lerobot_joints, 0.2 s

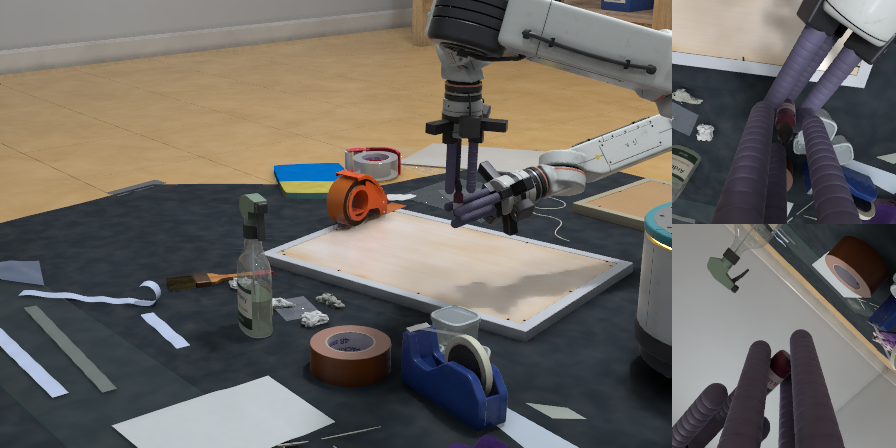R joints 65 19 85 91 9 -5 149, 560 265 198, 17 97 -17, -3 -17 -99, 20. L joints 121 54 53 111 -53 -87 -164, 561 260 249, 2 0 -100, -85 -52 -2, 28. Torso joints 31. Camera -656 1520 753, 74 -60 -31, -63 -78 -1
{"right_j1.pos": 65.2, "right_j2.pos": 18.9, "right_j3.pos": 84.7, "right_j4.pos": 91.1, "right_j5.pos": 8.7, "right_j6.pos": -5.3, "right_j7.pos": 148.7, "right_grip.pos": 17, "left_j1.pos": 120.6, "left_j2.pos": 53.8, "left_j3.pos": 53.3, "left_j4.pos": 110.8, "left_j5.pos": -52.8, "left_j6.pos": -86.8, "left_j7.pos": -163.5, "left_grip.pos": 24, "t1.pos": 30.8}

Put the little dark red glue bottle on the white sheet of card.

{"right_j1.pos": 65.2, "right_j2.pos": 18.9, "right_j3.pos": 84.8, "right_j4.pos": 91.1, "right_j5.pos": 8.7, "right_j6.pos": -5.2, "right_j7.pos": 148.7, "right_grip.pos": 0, "left_j1.pos": 122.4, "left_j2.pos": 54.8, "left_j3.pos": 51.6, "left_j4.pos": 114.4, "left_j5.pos": -59.1, "left_j6.pos": -83.2, "left_j7.pos": -154.3, "left_grip.pos": 24, "t1.pos": 30.8}
